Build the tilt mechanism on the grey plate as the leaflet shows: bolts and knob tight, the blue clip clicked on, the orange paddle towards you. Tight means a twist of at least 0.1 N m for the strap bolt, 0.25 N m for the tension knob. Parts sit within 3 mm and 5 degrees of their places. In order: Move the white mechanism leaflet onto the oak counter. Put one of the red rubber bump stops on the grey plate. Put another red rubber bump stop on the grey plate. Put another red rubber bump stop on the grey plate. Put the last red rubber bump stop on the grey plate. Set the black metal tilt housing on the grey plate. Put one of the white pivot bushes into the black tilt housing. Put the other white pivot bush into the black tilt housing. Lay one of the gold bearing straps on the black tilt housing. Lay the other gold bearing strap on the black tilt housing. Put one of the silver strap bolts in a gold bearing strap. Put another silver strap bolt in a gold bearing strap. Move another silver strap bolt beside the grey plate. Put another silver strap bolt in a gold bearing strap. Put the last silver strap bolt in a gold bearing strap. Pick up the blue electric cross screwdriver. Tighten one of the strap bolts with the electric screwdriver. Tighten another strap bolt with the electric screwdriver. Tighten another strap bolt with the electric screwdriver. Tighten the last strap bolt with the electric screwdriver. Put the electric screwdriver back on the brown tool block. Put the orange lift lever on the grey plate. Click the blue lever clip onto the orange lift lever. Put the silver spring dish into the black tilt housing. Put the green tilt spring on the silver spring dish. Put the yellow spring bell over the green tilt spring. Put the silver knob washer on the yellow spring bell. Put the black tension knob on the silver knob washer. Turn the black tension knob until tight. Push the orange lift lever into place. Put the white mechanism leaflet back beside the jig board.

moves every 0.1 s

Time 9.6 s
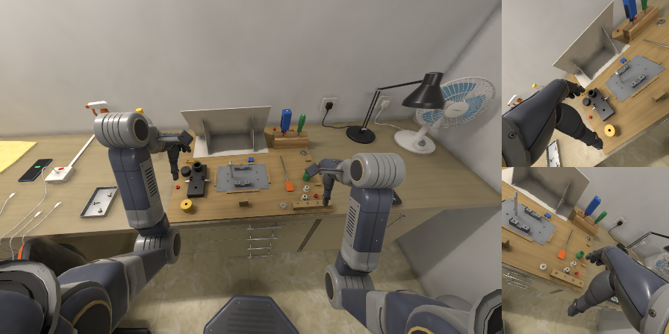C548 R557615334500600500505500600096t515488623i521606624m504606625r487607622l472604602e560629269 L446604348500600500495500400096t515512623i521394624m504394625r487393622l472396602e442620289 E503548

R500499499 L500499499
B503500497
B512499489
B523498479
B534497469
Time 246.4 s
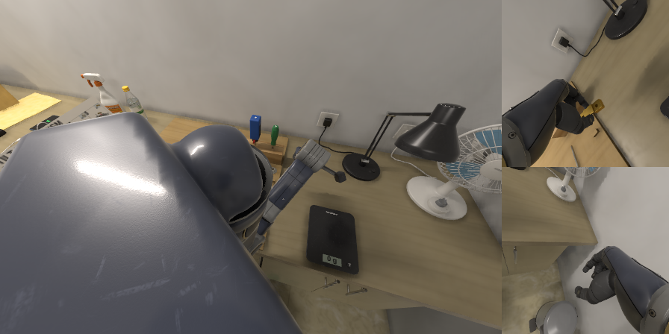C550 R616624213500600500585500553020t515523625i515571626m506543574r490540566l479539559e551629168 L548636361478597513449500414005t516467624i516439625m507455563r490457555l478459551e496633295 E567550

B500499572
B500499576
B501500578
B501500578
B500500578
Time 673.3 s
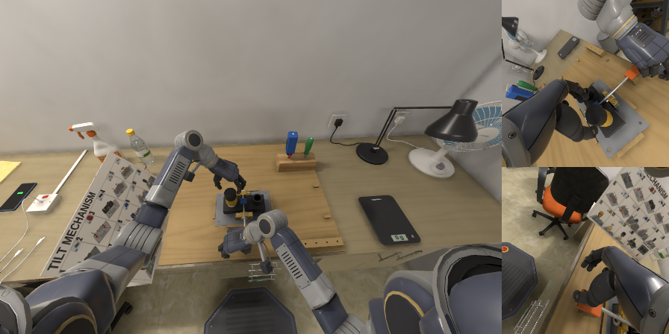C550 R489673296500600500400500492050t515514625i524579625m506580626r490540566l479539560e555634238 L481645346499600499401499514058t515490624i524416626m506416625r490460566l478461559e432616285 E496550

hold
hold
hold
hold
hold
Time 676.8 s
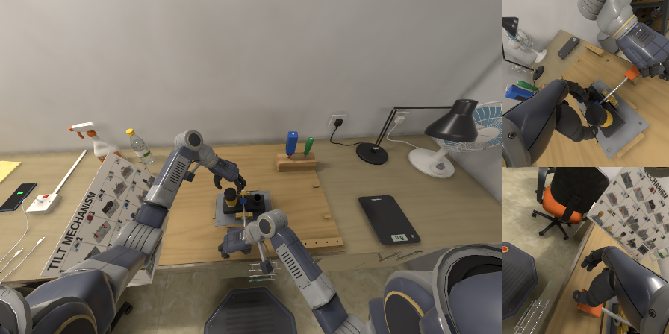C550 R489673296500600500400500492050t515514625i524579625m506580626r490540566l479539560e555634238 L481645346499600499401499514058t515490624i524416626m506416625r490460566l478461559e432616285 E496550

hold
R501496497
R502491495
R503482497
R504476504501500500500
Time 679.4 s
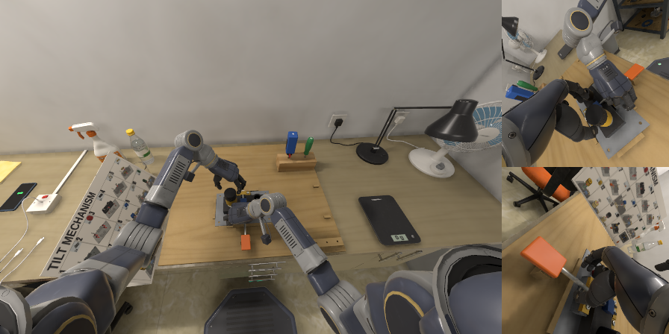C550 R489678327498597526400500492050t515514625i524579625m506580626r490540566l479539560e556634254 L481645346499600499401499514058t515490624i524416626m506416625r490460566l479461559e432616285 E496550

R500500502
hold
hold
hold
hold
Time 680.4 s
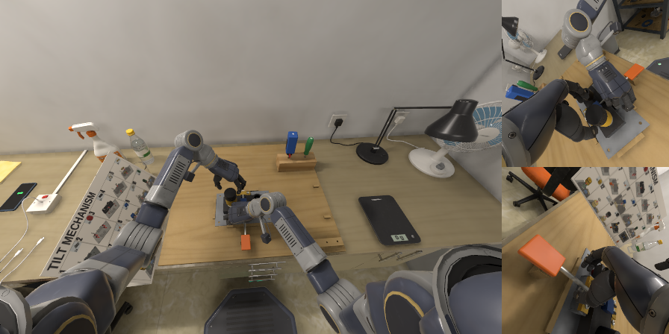C550 R489678328498597526400500492050t515514625i524579625m506580626r490540566l479539560e556634255 L481645346499600499401499514058t515490624i524416626m506416625r490460566l478461559e432616285 E496550

R503493493
R503488495
R503483496
R503481497
R502481498
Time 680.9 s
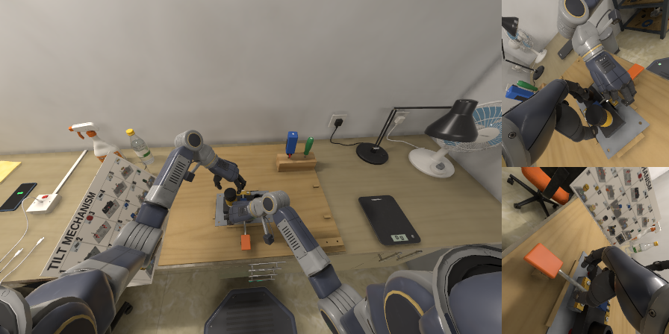C550 R491671325498597526400500492050t515514625i524579625m506580626r490540566l479539560e556634253 L481645346499600499401499514058t515490624i524416626m506416625r490460566l479461559e432616285 E496550

R502484498
R501490498
hold
hold
hold
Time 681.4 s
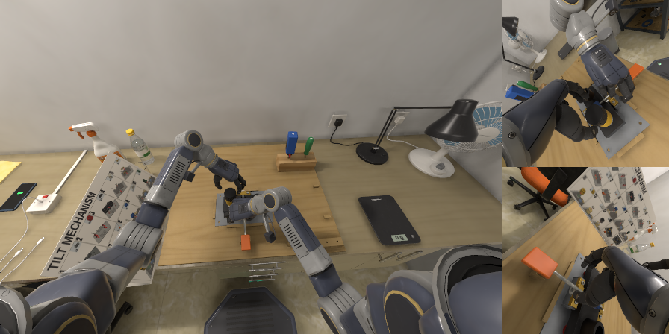C550 R491667325498597526400500492050t515514625i524579625m506580626r490540566l479539560e556634253 L481645346499600499401499514058t515490624i524416626m506416625r490460566l479461559e432616285 E496550

R502493498 L500501507500496500500
R504485496 L501502517500492500500
R507477494 L501503528501488500500
R510473493500501500500 L501505535501485499500
R518476495498505501500 L500508535501485499500
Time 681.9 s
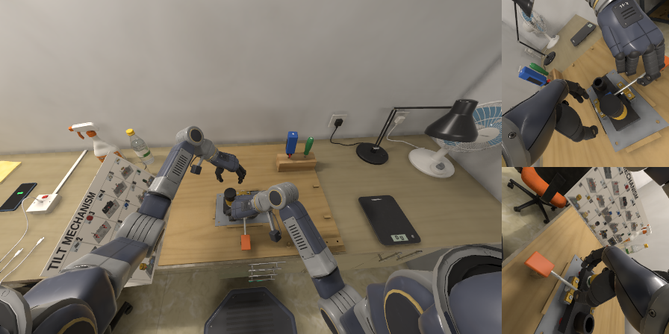C550 R495657323498597526400499493050t515514625i524579625m506580626r490540566l479539560e556634253 L481648359500600499400500495058t515490624i524416626m506416625r490460566l479461559e433613290 E496550

R525483498496510501500 L501511531501487500500
R531488500495514501500 L501519521501491500500
R535491502495516501500 L500528512
R537493502495516502500 L499534505501499500500
R537494503495516502500 L500533503
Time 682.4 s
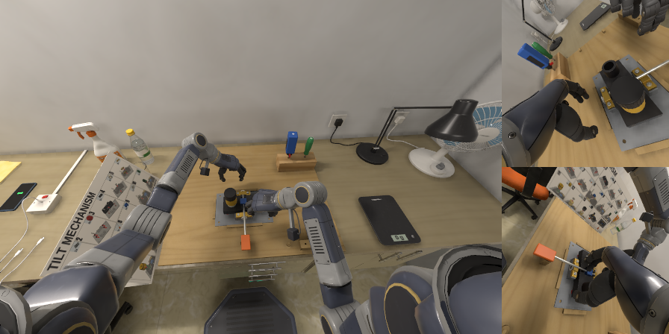C550 R513651324500599517402497521050t515514625i524579625m506580626r490540566l479539560e555634246 L481661368500600499401500484058t515490624i524416626m506416625r490460566l479461559e437610293 E496550

R537494503494516501500 L500528502
R537493502494517501500 L500520501
R537493502495517501500 L500510500
R536493502495516501500 L500502499
R537493502494516501500
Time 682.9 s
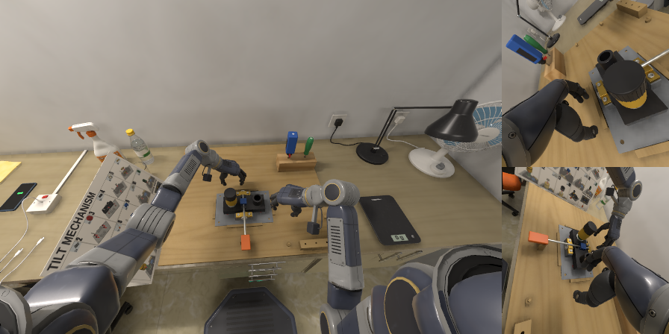C550 R533648325501600506414498550050t515514625i524579625m506580626r490540566l479539560e553634245 L481669369500600500401500484058t515490624i524416626m506416625r490460566l479461559e439609294 E496550

R536493503495516501500
R529495503496513501500
R520496501497509501500
R511498500498505500500
hold
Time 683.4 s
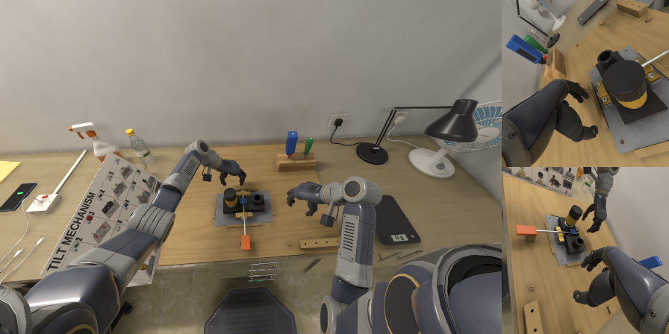C550 R545646326500600500424500565050t515514625i524579625m506580626r490540566l479539560e554634248 L481669369500600500401500484058t515490624i524416626m506416625r490460566l479461559e439610294 E496550

hold
hold
L500504497
L500510495
L500514494
L500514493
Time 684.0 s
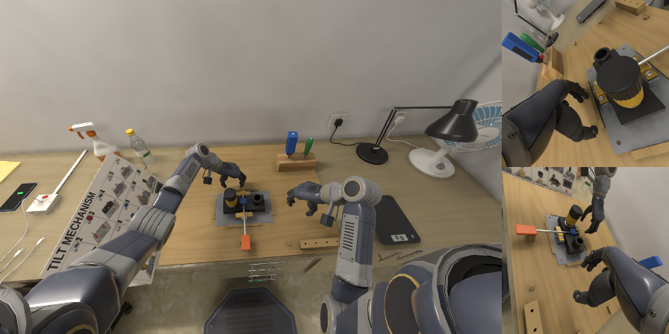C550 R545646326500600500424500565050t515514625i524579625m506580626r490540566l479539560e554634248 L481673368500600500401500484058t515490624i524416626m506416625r490460566l479461559e440611293 E496550

L501509493
L501504493
L500501494
L499500495
hold
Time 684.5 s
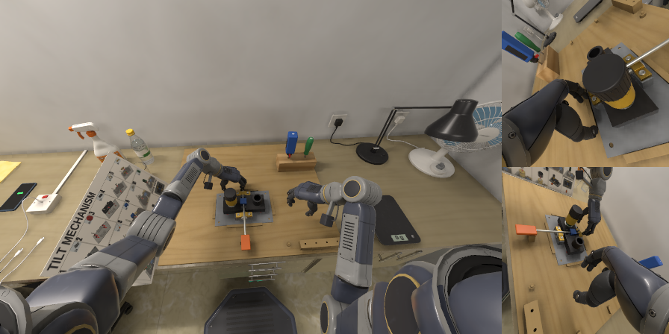C550 R545646326500600500424500565050t515514625i524579625m506580626r490540566l479539560e554634248 L481676365500600500401500484058t515490624i524416626m506416625r490460566l478461559e439613290 E496550

L500500498
hold
hold
hold
hold
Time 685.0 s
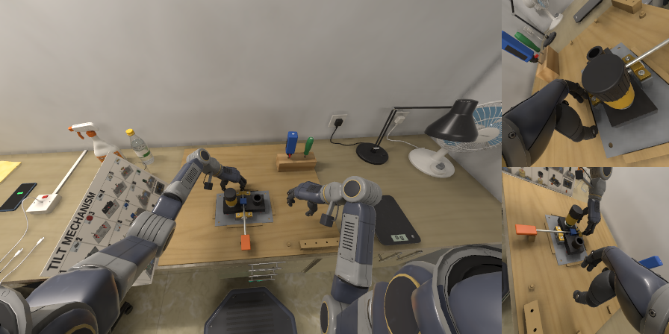C550 R545646326500600500424500565050t515514625i524579625m506580626r490540566l479539560e554634248 L481676365500600500401500484058t515490624i524416626m506416625r490460566l478461559e439613290 E496550

hold
hold
L500499502
L499497504
L499490506
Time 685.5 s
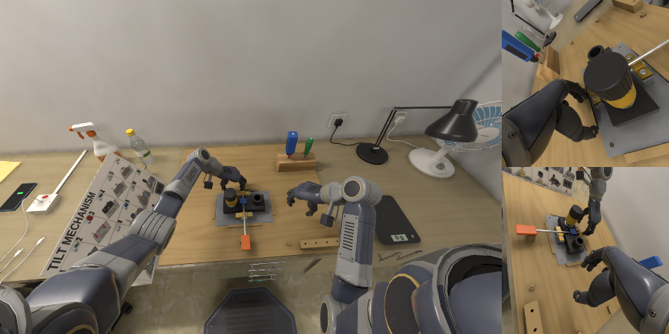C550 R545646326500600500424500565050t515514625i524579625m506580626r490540566l479539560e554634248 L481675366500600500401500484058t515490624i524416626m506416625r490460566l479461559e440612292 E496550

L500484506
L500482505
L499483505
L499489502
hold
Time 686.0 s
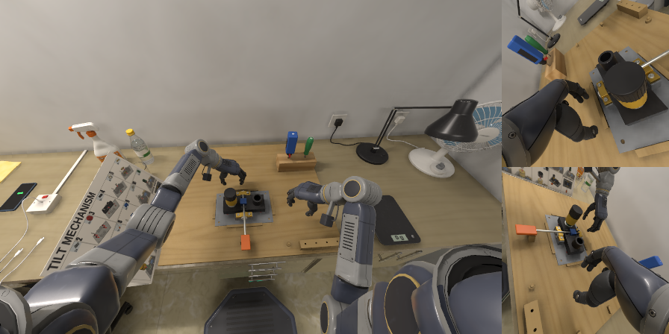C550 R545646326500600500424500565050t515514625i524579625m506580626r490540566l479539560e554634248 L481668369500600500401500484058t515490624i524416626m506416625r490460566l479461559e439610294 E496550

L500499499
hold
R498500498500499500500
R487503497500495500500
R475506495500490500500
R466508493500486500500
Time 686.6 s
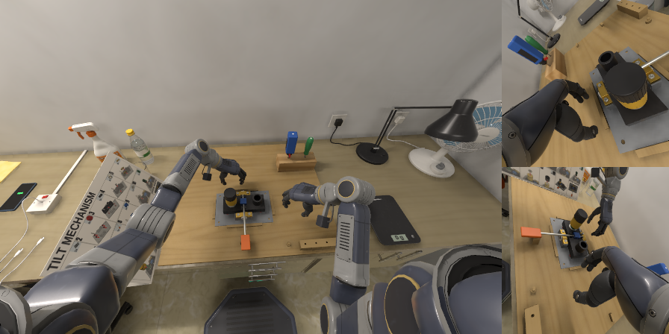C550 R539647325500600500419500559050t515514625i524579625m506580626r490540566l479539560e554634247 L481668369500600500401500484058t515490624i524416626m506416625r490460566l479461559e439610294 E496550

R460510492500483500500
R458511492500482500500
R458511493500482501500
R459511493500482501500
R459511492500482500500
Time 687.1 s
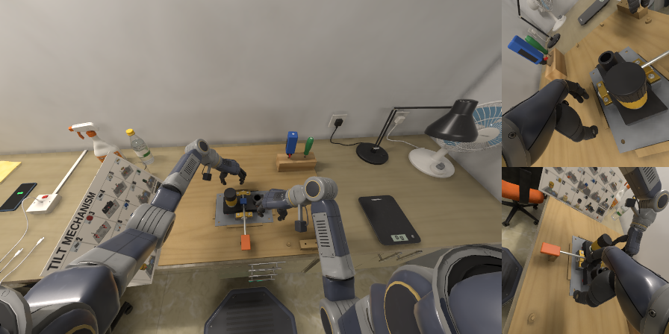C550 R517654322500600499404500529050t515514625i524579625m506580626r490540566l479539560e555634249 L481668369500600500401500484058t515490624i524416626m506416625r490460566l479461559e439609294 E496550

R459510492501482500500
R459510492501483501500
R459511492500483501500e504497522
R462512493500484500500
R476515495500490500500
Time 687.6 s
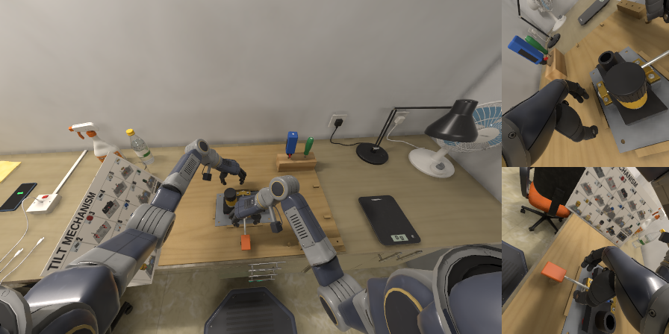C550 R495660318501600500400501497050t515514625i524579625m506580626r490540566l479539560e557633260 L481668369500600500401500484058t515490624i524416626m506416625r490460566l479461559e439610294 E496550

R488518497500495501500
R496520498
R498520498
R499518499
R499515500
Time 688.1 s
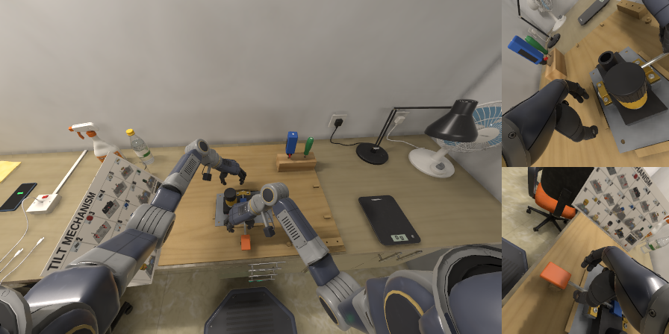C550 R491671317500600500400500492050t515514625i524579625m506580626r490540566l479539560e556633259 L481668369500600500401500484058t515490624i524416626m506416625r490460566l479461559e439610294 E496550

R499508499
R500502499
hold
hold
R499499499
R497499499501500500500
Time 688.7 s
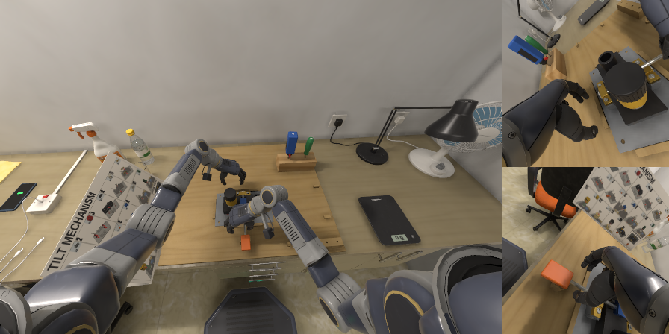C550 R491673317500600500400500493050t515514625i524579625m506580626r490540566l479539560e556633258 L481668369500600500401500484058t515490624i524416626m506416625r490460566l479461559e439610294 E496550

R496500499
R497500499
hold
hold
hold
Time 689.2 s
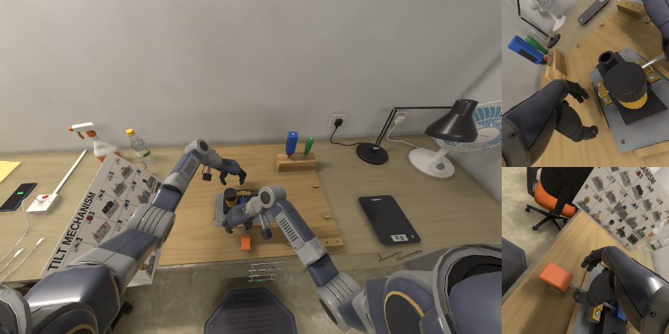C550 R490673317500600500400500493051t515514625i524579625m506580626r490540566l479539560e556633259 L481668369500600500401500484058t515490624i524416626m506416625r490460566l478461559e439610294 E496550

hold
hold
hold
hold
hold
hold
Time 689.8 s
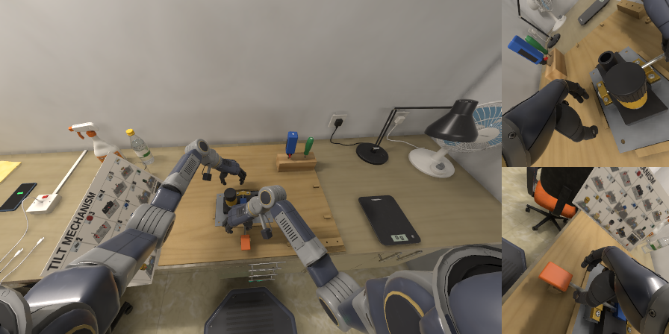C550 R490673317500600500400500493051t515514625i524579625m506580626r490540566l479539560e556633259 L481668369500600500401500484058t515490624i524416626m506416625r490460566l478461559e439610294 E496550

hold
hold
hold
hold
hold
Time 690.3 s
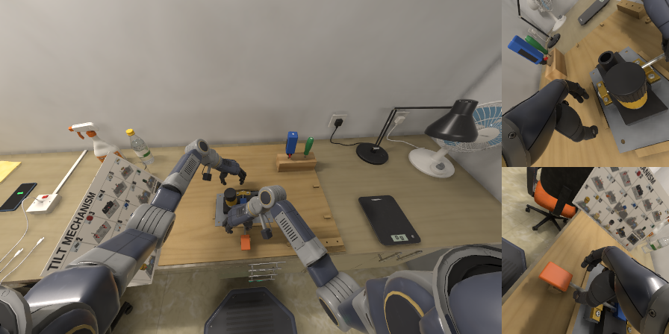C550 R490673317500600500400500493051t515514625i524579625m506580626r490540566l479539560e556633258 L481668369500600500401500484058t515490624i524416626m506416625r490460566l478461559e439610294 E496550

hold
hold
hold
hold
hold
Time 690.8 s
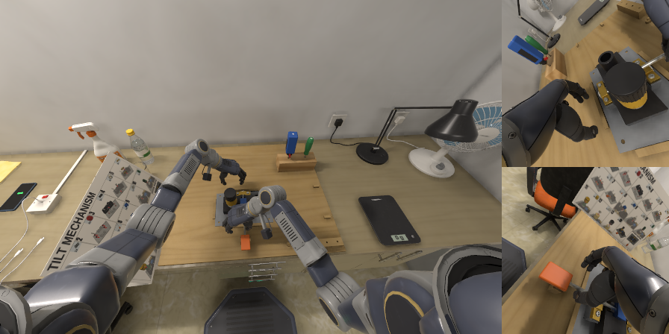C550 R490673317500600500400500493051t515514625i524579625m506580626r490540566l479539560e556633259 L481668369500600500401500484058t515490624i524416626m506416625r490460566l478461559e439610294 E496550

hold
hold
hold
hold
hold
hold
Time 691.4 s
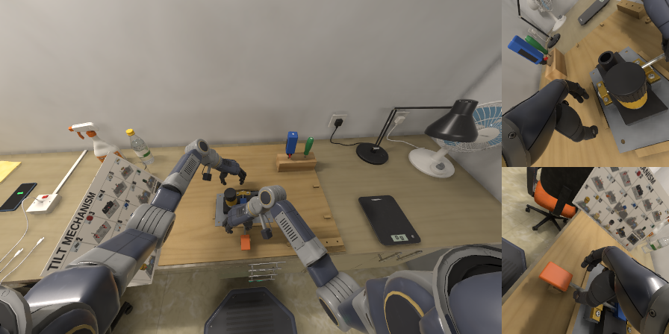C550 R490673317500600500400500493051t515514625i524579625m506580626r490540566l479539560e556633259 L481668369500600500401500484058t515490624i524416626m506416625r490460566l478461559e439610294 E496550

hold
hold
hold
hold
R499499499
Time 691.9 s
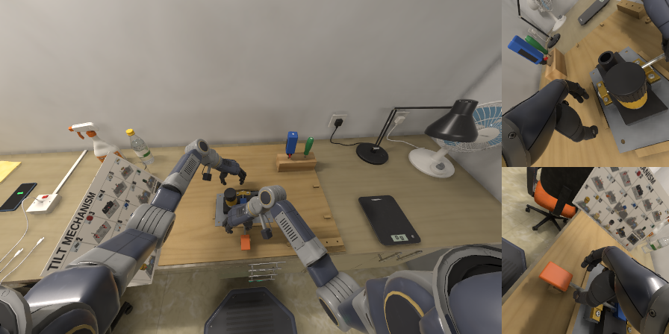C550 R490673317500600500400500493051t515514625i524579625m506580626r490540566l479539560e556633259 L481668369500600500401500484058t515490624i524416626m506416625r490460566l478461559e439610294 E496550

hold
R500499499
R502498499
R504494498
R504486494
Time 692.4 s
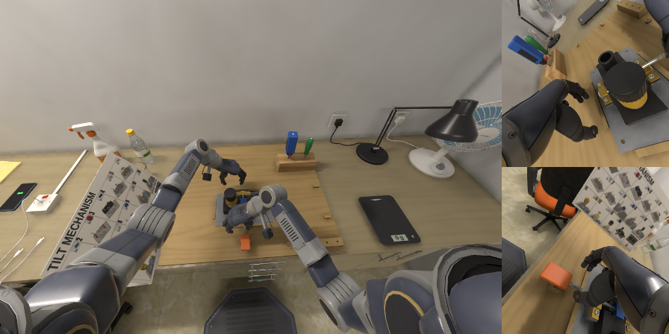C550 R491671317500600500400500493050t515514625i524579625m506580626r490540566l479539560e556633258 L481668369500600500401500484058t515490624i524416626m506416625r490460566l479461559e440609294 E496550

R501481488
R498486475
R497495462
R496499457
R496501458
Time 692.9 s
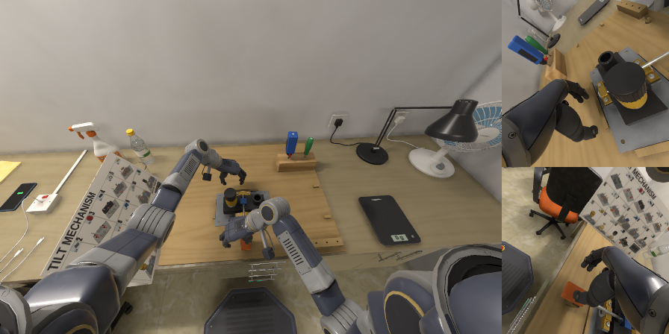C550 R489666300500600501400500493050t515514625i524579625m506580626r490540566l479539560e556634245 L481668369500600500401500484058t515490624i524416626m506416625r490460566l479461559e439610294 E496550

R498506470
R499512484
R500515494
R500514499
R500508499
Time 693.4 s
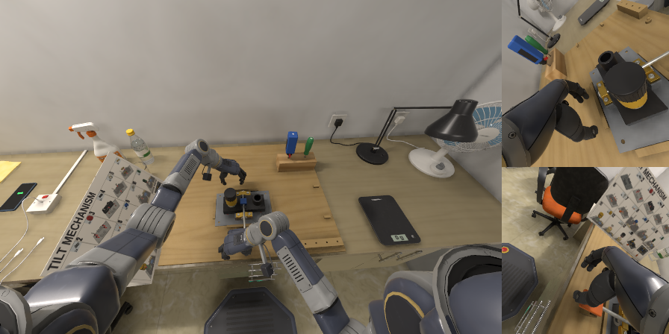C550 R489673294500600500400500493050t515514625i524579625m506580626r490540566l479539560e555633236 L481668369500600500401500484058t515490624i524416626m506416625r490460566l479461559e440609294 E496550

R500502499
hold
hold
R500500501
R500500502
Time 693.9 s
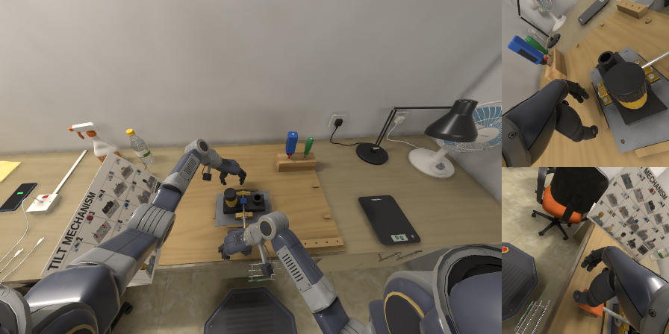C550 R489673295500600500400500493050t515514625i524579625m506580626r490540566l479539560e555633236 L481668369500600500401500484058t515490624i524416626m506416625r490460566l479461559e439609294 E496550

R500499503
R500499503499500500500
R500500502
R500500501
hold
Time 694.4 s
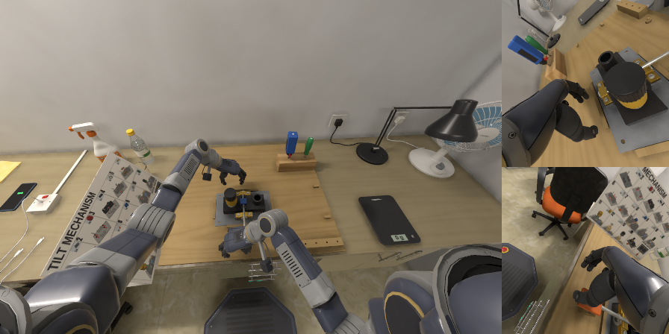C550 R489673296500600499400500493050t515514625i524579625m506580626r490540566l479539560e555634238 L481668369500600500401500484058t515490624i524416626m506416625r490460566l478461559e439609294 E496550

R500499500
hold
hold
hold
hold
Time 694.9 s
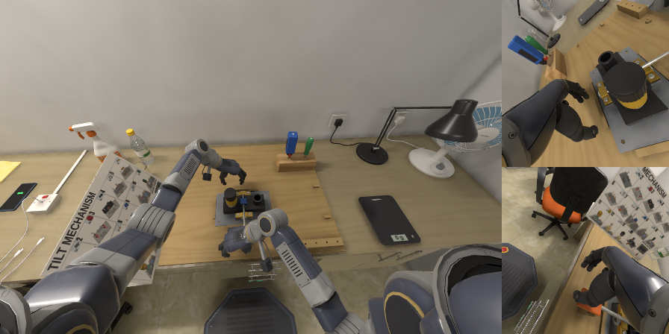C550 R489673296500600499400500493050t515514625i524579625m506580626r490540566l479539560e555634239 L481668369500600500401500484058t515490624i524416626m506416625r490460566l478461559e440609294 E496550

hold
hold
hold
hold
hold
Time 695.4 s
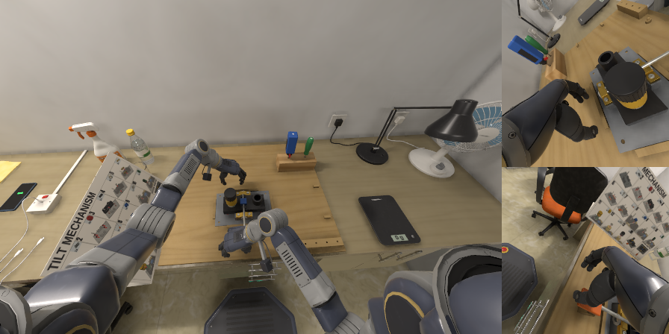C550 R489673296500600499400500493050t515514625i524579625m506580626r490540566l479539560e555634239 L481668369500600500401500484058t515490624i524416626m506416625r490460566l478461559e440609294 E496550

hold
hold
hold
hold
hold
hold
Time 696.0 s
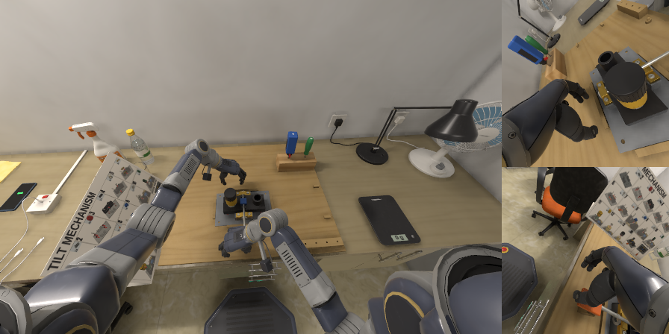C550 R489673296500600499400500493050t515514625i524579625m506580626r490540566l479539560e555634239 L481668369500600500401500484058t515490624i524416626m506416625r490460566l478461559e440609294 E496550

hold
hold
hold
hold
hold
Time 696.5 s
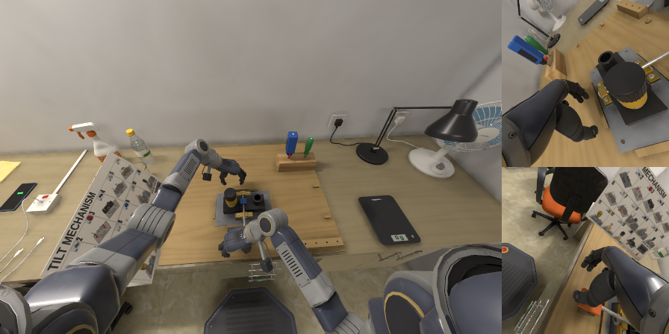C550 R489673296500600499400500493050t515514625i524579625m506580626r490540566l479539560e555634239 L481668369500600500401500484058t515490624i524416626m506416625r490460566l478461559e440609294 E496550

hold
hold
hold
hold
hold
hold
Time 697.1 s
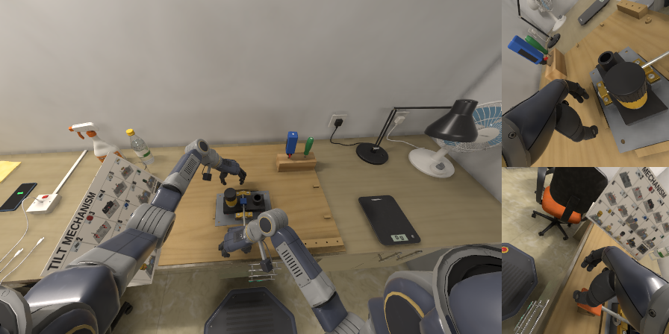C550 R489673296500600499400500493050t515514625i524579625m506580626r490540566l479539560e555634239 L481668369500600500401500484058t515490624i524416626m506416625r490460566l478461559e440609294 E496550

hold
R501498497
R502494494
R504484495
R507475498
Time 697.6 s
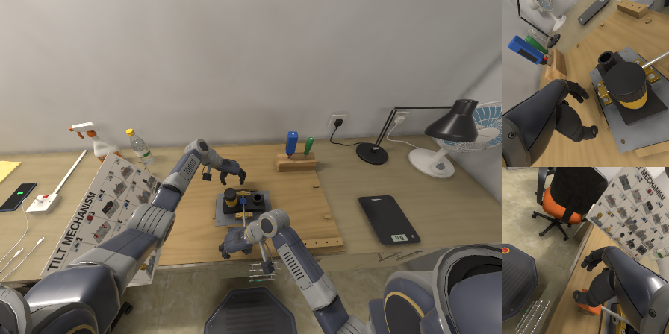C550 R490670295500600500400500493050t515514625i524579625m506580626r490540566l479539560e555633237 L481668369500600500401500484058t515490624i524416626m506416625r490460566l479461559e440609294 E496550

R515473502500503500500
R523476506500507500500
R532481509500512500500
R539484511500515500500
R542486512500516500500
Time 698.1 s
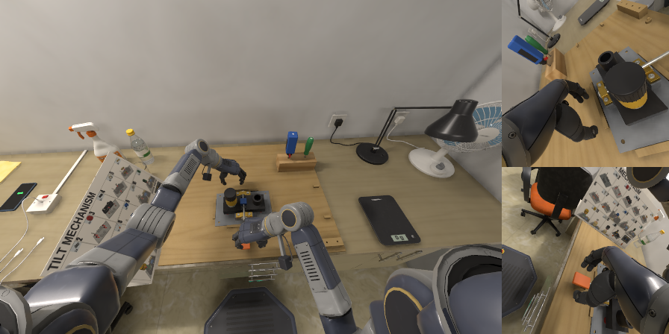C550 R504658299499600500400499509050t515514625i524579625m506580626r490540566l479539560e553633232 L481668369500600500401500484058t515490624i524416626m506416625r490460566l479461559e439609294 E496550

R542487513500517500500
R542487513500517499500
R542486513500516499500
R542486513500516500500
R542486513500517500500
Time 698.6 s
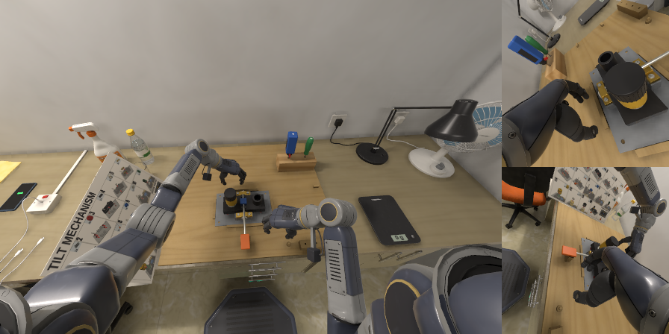C550 R527650307499600500408499540050t515514625i524579625m506580626r490540566l479539560e549632231 L481668369500600500401500484058t515490624i524416626m506416625r490460566l479461559e439609294 E496550

R542487513500517499500
R541487513500516499500
R536488511500514500500
R530490509500512500500
R517494505
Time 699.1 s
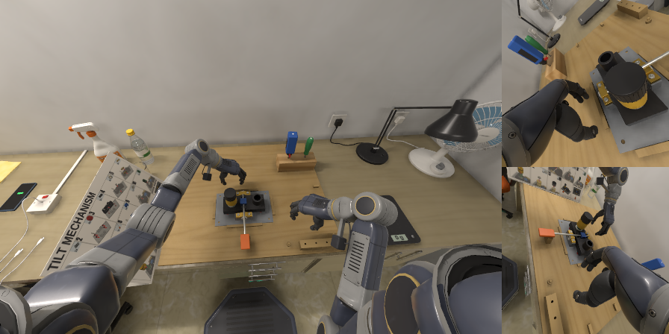C550 R547644313499600500423499564050t515514625i524579625m506580626r490540566l479539560e549634239 L481668369500600500401500484058t515490624i524416626m506416625r490460566l479461559e439609294 E496550

R505498501500502499500
hold
hold
hold
hold
